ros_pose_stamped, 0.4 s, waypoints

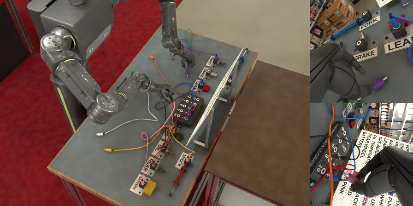R 472 14 139, 70 -24 -68, 32 95 0, 2, tips 13 29 106, 14 49 107, 5 37 55, -8 35 50, -18 35 45. L 423 338 52, 0 0 -100, -89 -47 0, 13, tips 13 -22 105, 13 -57 105, 5 -37 62, -9 -34 55, -17 -33 50. Base. Camera 900 -897 1381, -31 55 -78, 89 46 -3
right_pose: {position: {x: 0.4716, y: 0.0142, z: 0.1388}, orientation: {x: 0.150, y: 0.903, z: -0.066, w: 0.397}}
right_gripper: {position: 0.0017}
right_thumb: {thumb_x: 0.0131, thumb_y: 0.0289, thumb_z: 0.1055}
right_index: {index_x: 0.0137, index_y: 0.0490, index_z: 0.1068}
right_middle: {middle_x: 0.0050, middle_y: 0.0374, middle_z: 0.0553}
right_ring: {ring_x: -0.0085, ring_y: 0.0352, ring_z: 0.0497}
right_little: {little_x: -0.0180, little_y: 0.0346, little_z: 0.0448}
left_pose: {position: {x: 0.4234, y: 0.3380, z: 0.0515}, orientation: {x: -0.856, y: 0.517, z: 0.002, w: 0.001}}
left_gripper: {position: 0.0126}
left_thumb: {thumb_x: 0.0131, thumb_y: -0.0215, thumb_z: 0.1046}
left_index: {index_x: 0.0129, index_y: -0.0566, index_z: 0.1053}
left_middle: {middle_x: 0.0048, middle_y: -0.0367, middle_z: 0.0624}
left_ring: {ring_x: -0.0087, ring_y: -0.0340, ring_z: 0.0555}
left_little: {little_x: -0.0174, little_y: -0.0327, little_z: 0.0496}
base: {forward: 0.0000, left: 0.0000, turn_left: 0.000}

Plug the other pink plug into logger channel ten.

right_pose: {position: {x: 0.5032, y: 0.0286, z: 0.1178}, orientation: {x: 0.020, y: 0.851, z: -0.011, w: 0.525}}
right_gripper: {position: 0.0000}
right_thumb: {thumb_x: 0.0138, thumb_y: 0.0396, thumb_z: 0.1026}
right_index: {index_x: 0.0150, index_y: 0.0391, index_z: 0.1037}
right_middle: {middle_x: 0.0050, middle_y: 0.0374, middle_z: 0.0552}
right_ring: {ring_x: -0.0086, ring_y: 0.0344, ring_z: 0.0502}
right_little: {little_x: -0.0177, little_y: 0.0346, little_z: 0.0447}
left_pose: {position: {x: 0.4234, y: 0.3377, z: 0.0515}, orientation: {x: -0.856, y: 0.517, z: 0.003, w: 0.001}}
left_gripper: {position: 0.0127}
left_thumb: {thumb_x: 0.0129, thumb_y: -0.0213, thumb_z: 0.1042}
left_index: {index_x: 0.0122, index_y: -0.0570, index_z: 0.1053}
left_middle: {middle_x: 0.0047, middle_y: -0.0368, middle_z: 0.0618}
left_ring: {ring_x: -0.0088, ring_y: -0.0345, ring_z: 0.0551}
left_little: {little_x: -0.0177, little_y: -0.0331, little_z: 0.0493}
base: {forward: -0.0001, left: -0.0001, turn_left: 0.000}
